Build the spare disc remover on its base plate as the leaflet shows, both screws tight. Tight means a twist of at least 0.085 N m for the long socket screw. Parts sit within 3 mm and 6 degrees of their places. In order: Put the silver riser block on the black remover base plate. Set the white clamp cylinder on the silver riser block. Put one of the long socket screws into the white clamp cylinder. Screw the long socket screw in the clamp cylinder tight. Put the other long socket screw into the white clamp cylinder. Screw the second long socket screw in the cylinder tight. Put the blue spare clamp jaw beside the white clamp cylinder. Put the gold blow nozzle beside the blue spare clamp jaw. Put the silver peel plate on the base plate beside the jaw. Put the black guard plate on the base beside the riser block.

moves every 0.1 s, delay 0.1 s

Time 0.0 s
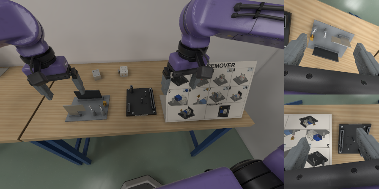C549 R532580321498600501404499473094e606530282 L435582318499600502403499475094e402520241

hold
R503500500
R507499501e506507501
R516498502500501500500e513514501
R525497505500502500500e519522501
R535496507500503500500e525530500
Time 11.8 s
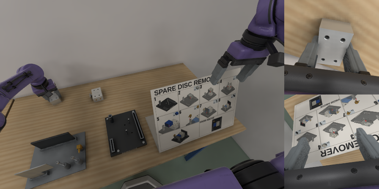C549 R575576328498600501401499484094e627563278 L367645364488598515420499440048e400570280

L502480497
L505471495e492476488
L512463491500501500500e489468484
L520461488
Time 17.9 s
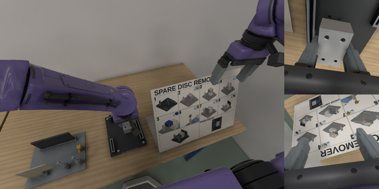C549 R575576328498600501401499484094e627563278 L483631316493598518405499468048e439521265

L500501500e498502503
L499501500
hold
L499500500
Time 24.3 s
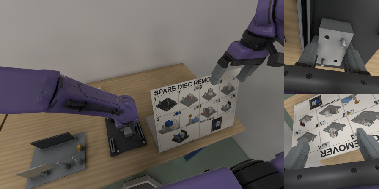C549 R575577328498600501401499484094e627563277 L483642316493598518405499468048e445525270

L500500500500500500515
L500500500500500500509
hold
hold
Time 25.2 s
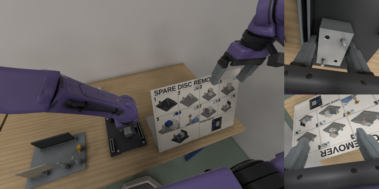C549 R575577328498600501401499484094e627563278 L483642316493598518405499468057e445525270

L499485500
L499475499500500500537
L496463501
L493458503
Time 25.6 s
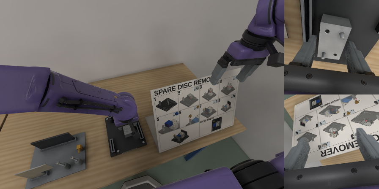C549 R575577328498600501401499484094e627563277 L482635316493598518405499468090e441522267

L488460508499503500500e471491487
L485467512499507500500e468498493
L481479517498513501500
L479490521498518501500
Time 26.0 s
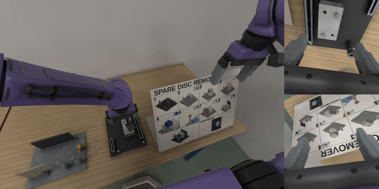C549 R575577328498600501401499484094e627563278 L479623318494598518404499472094e434520264

L479497522497521502500
L479501521497522501500
L480501522498522501500
L479501523498522501500
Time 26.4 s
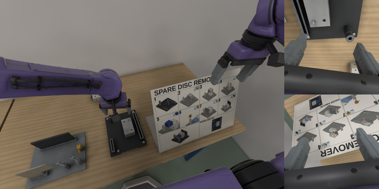C549 R575577328498600501401499484094e627563277 L471622327497599515400497499094e422526267

L479500523498522502500e477521511
L478500522498522502500
L478500521498522501500
L477501520497521501500
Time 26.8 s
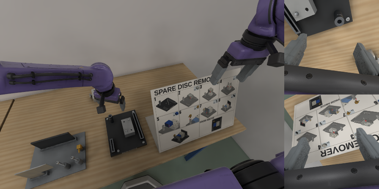C549 R575576328498600501401499484094e627563277 L463622334499599513403496525094e414533270

L477501520497521501500
L477501521498521502500
L478501522498522501500
L477501523498522501500
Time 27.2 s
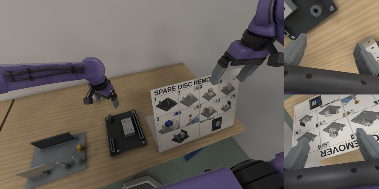C549 R575576328498600501401499484094e627563278 L456622342501599510413496549094e409539273

L477501522498522501500e491522510
L476501522498522502500
L475501522498522502500
L476500523498522501500
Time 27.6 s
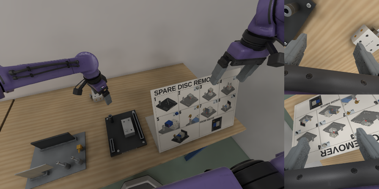C549 R575577328498600501401499484094e627563278 L448623349502600507429497570094e407546276

L477501523498522501500
L479502522498522501500
L479503523498522502500
L479505524498520501500
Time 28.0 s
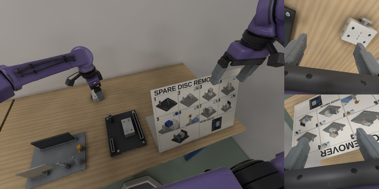C549 R575577328498600501401499484094e627563278 L440623357502600503450499586094e408552280

L478513525499515501500
L480521526499509501500
L483525525500504501500
L487525522
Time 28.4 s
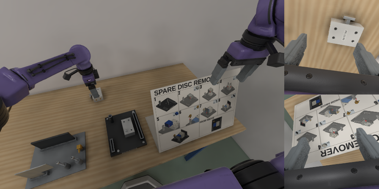C549 R575577328498600501401499484094e627563278 L433629366502600501463500593094e413561285

L490521517
L493516512
L496509507
hold
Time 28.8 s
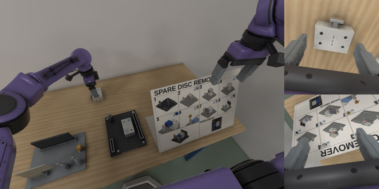C549 R575577328498600501401499484094e627563277 L430635370502600501463500593094e417567288

hold
hold
L500502500
L500506500
L500511500e499508501
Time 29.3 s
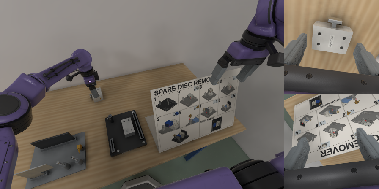C549 R575577328498600501401499484094e627563278 L430635371501600501463499593094e417567288

L501515500e499510501
L501518500
L501518500
L500516500
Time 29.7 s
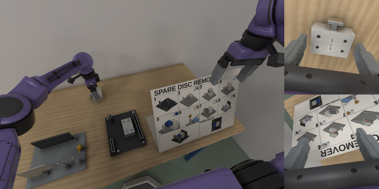C549 R575577328498600501401499484094e627563278 L430641371501600501463499593094e417571289

L500511500
hold
hold
L500500500
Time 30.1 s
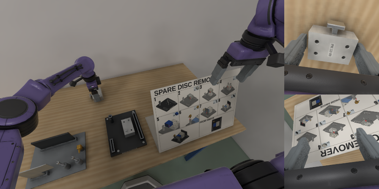C549 R575577328498600501401499484094e627563277 L430644371501600501463499593094e418573289

L500500500
hold
L500500500500500500460
L500500500500500500460
L500500500500500500460
L500500500500500500490
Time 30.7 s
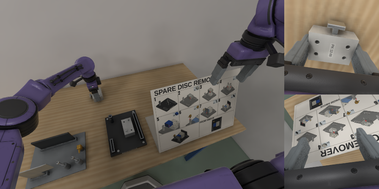C549 R575577328498600501401499484094e627563278 L431644371501600501463499593080e418573289

L500500500500500500490
L500500500500500500490
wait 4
L500496500
L501491499
L502481497
L505473494
L511464489
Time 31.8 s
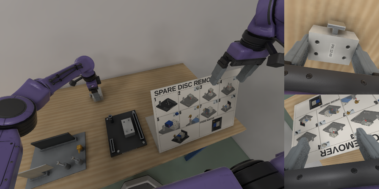C549 R575577328498600501401499484094e627563277 L431642370501600501463499593080e417571288

L517461483
L525462476e485470487
L531467471e486471486
L536472467
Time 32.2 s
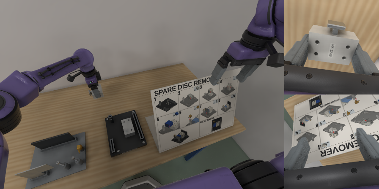C549 R575577328498600501401499484094e627563277 L437629365501600502463499593080e412559284

L537476464500501500500
L536483461
L536490458499502500500
L536495457e495483489
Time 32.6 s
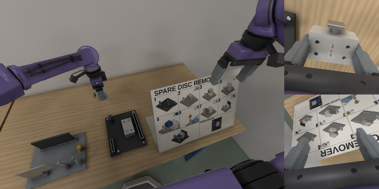C549 R575577328498600501401499484094e627563277 L449622353501600502463498593080e409550279

L536498456499502499500
L537498456
L538498457500502499500
L538498457
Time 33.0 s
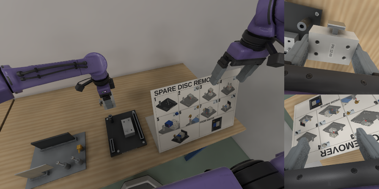C549 R575577328498600501401499484094e627563277 L460622340501600502465499594080e408546277

L538498458499502500500e509487496
L535499459e509489498
L533501461499502500500
L529505466
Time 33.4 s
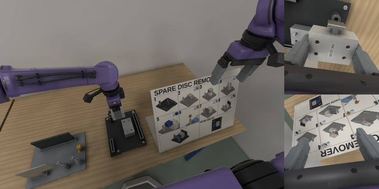C549 R575577328498600501401499484094e627563278 L473621326501600502467499594080e411541275

L525508472
L518509481
L512507488
hold
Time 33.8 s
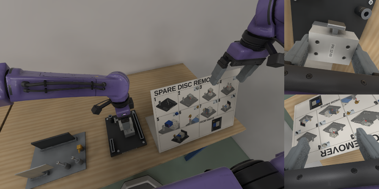C549 R575577328498600501401499484094e627563278 L482624316501600501468499595080e416538276

L502501497
hold
hold
hold
L500500500
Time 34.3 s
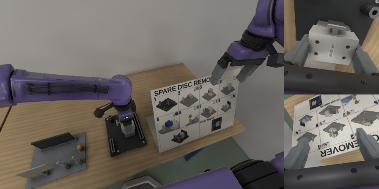C549 R575577328498600501401499484094e627563277 L483625315501600501468500595080e416538276

L501502501
L501503501
L501503501
L500502501
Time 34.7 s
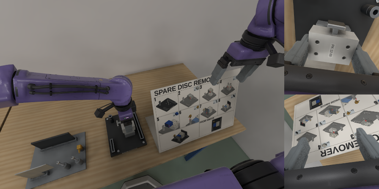C549 R575577328498600501401499484094e627563277 L483627315501600501468500595080e417539276

L500503500
hold
hold
hold
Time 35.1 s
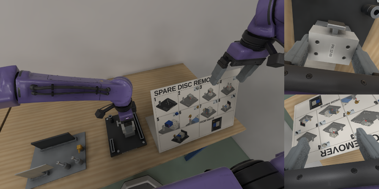C549 R575577328498600501401499484094e627563277 L483628315501600501468499595080e417539277

hold
L500499500
L500501500
L500502499
L500502499
L500502499
hold
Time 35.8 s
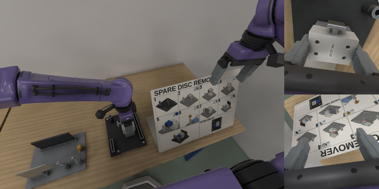C549 R575577328498600501401499484094e627563277 L483629315501600501468499595080e417540277

L500502499
hold
L500502499
hold
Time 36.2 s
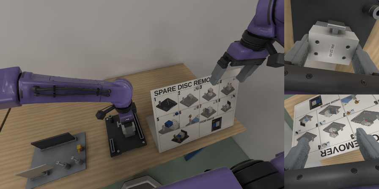C549 R575577328498600501401499484094e627563277 L483629315501600501468499595080e417540277

L500501499
L500501499e498504501
L500501499
L500502499
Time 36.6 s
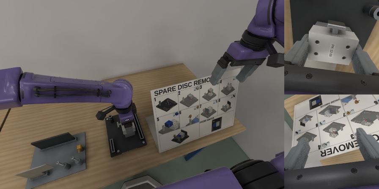C549 R575577328498600501401499484094e627563277 L483630315501600501468499595080e417541278

L501501499
L501502499
L500501499
L500501499
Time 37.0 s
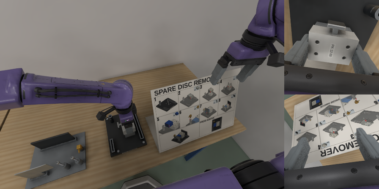C549 R575577328498600501401499484094e627563277 L484631315501600501468499595080e417541278

L500501500
L500501500
L500501500
L500501500
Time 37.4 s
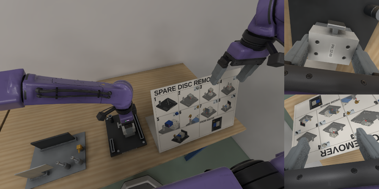C549 R575577328498600501401499484094e627563277 L484632315501600501468500595080e417542278

L500501500
L499501500
L500502500
hold
hold
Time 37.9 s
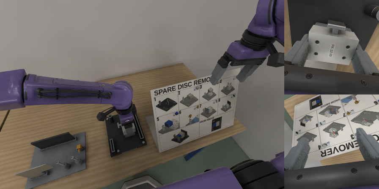C549 R575577328498600501401499484094e627563278 L484632316501600501468499595080e417542279

L500503500
L500499500
hold
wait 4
L500500500500500500514
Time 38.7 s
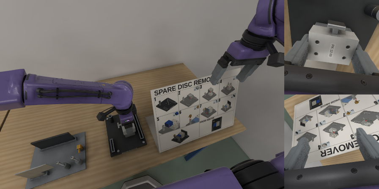C549 R575577328498600501401499484094e627563278 L484632315501600501468499595080e417541278

L500500500500500500510
hold
hold
hold
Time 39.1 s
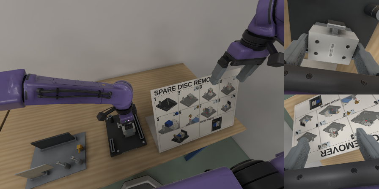C549 R575577328498600501401499484094e627563278 L484632315501600501468499595090e417542278

hold
R500499500 L500499499
R500494500e500494500 L500494499e500494500
R500486500e500486500 L500486500e500485500
R500476500e500476500 L500476500e500477500
R500469499e499470500 L500469500e499471498
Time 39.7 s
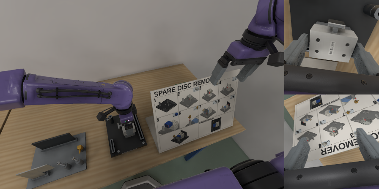C549 R575576328498600501401499484094e627562277 L484632315501600501468499595090e417541278

R500467499e499468500 L500467499e499471498
R500469499e499471500 L500470500e499471498
R499473500e500473500 L500473500e500473500
R500475500e500475500 L500475500e500474500
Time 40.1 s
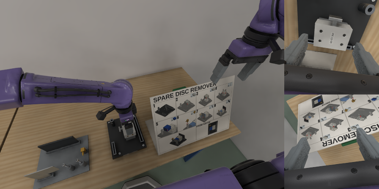C549 R575575328498600501401499484094e626561278 L484630315502600501468499595090e417541278

R500479500e501478500 L500479500e500476501
Re501486500 L500487500e500483502
hold
R500499500
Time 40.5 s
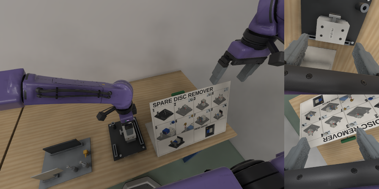C549 R575576328498600501401499484094e627563278 L484632315501600501468499595090e417542278

hold
hold
hold
hold
B500500507
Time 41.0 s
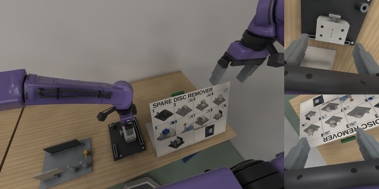C549 R575577328498600501401499484094e627563277 L484632315501600501468499595090e417542279

B500500521
R499500501 L499500500 B500500541
R497499501 L497500500 B500500557
R496499501 B500500567
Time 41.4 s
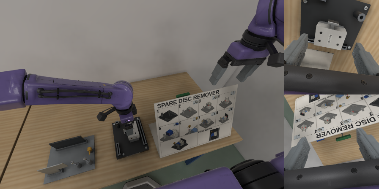C549 R575577328498600501401498484094e626563278 L483632315501600501468499595090e417542279

B500500571
B500500569
B499500562
B499500549
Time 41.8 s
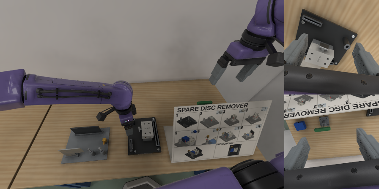C549 R575577328499600501401499484094e627562277 L483632315502600501468499595090e417541278

B500500533
R501500499
R502500499 L502500500
hold
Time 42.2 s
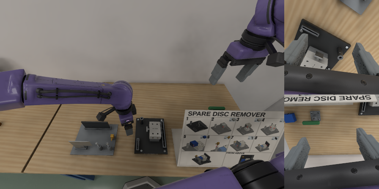C549 R575577328499600501401499484094e627562277 L483632315502600501468499595090e417541278

R502500499
hold
hold
hold
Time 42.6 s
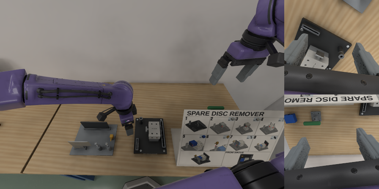C549 R575577328498600501401499484094e627563278 L484632315501600501468499595090e417541279

hold
L500499500
hold
hold
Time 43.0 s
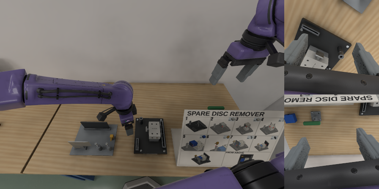C549 R575577328498600501401499484094e627563278 L483632315501600501468499595090e417541278

hold
L497500498500501500460
L495500496500502500460
L490501492500505500460
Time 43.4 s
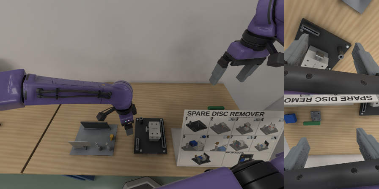C549 R575577328498600501401499484094e627563277 L483632315501600501469499595057e417541278

L486502489500507500473
L482503485500509500500
L478503481500511500500
L475502479500512500500e472503486
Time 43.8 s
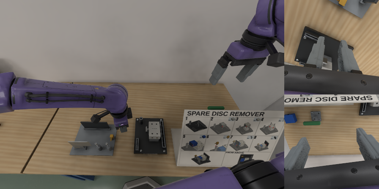C549 R575577328498600501401499484094e627563277 L479633311502600501476499597030e413541276

L472502478500514500500
L471503478500514500500
L471505479500514500500
L473510481499511501500
